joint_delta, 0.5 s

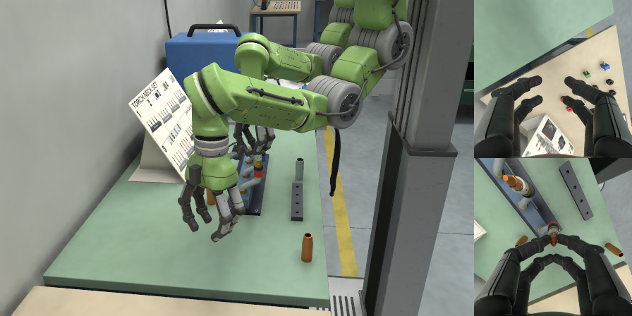R joints -53 -11 53 69 123 144 28, 327 126 185, 0 0 -100, -85 53 0, 5, tips 18 -9 146, 18 12 146, -18 5 145, -18 -5 145. L joints 44 -17 60 70 126 138 53, 371 486 201, 4 7 -100, -86 50 0, 34, tips 18 25 147, 18 -25 146, -18 -25 146, -18 25 146. Torso joints 844. Base. Camera 230 1089 652, 13 -88 -45, -99 -13 -3

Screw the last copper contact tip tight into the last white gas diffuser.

R510522448547470536751495t500517491i500476488m500479487r500520488 L501500500500501500499500t500500500i500500500m500501500r500499500 B500500500
